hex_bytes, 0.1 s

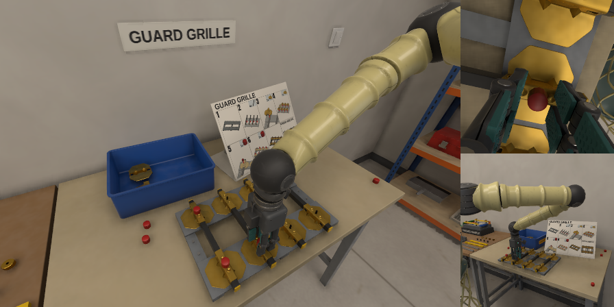R 87 497 311, 0 100 -1, 45 -1 -89, 32. Base. Camera 555, 1 58 81, 100 -1 0

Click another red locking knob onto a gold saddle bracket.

7F97FF7B8823809801B5B800800800
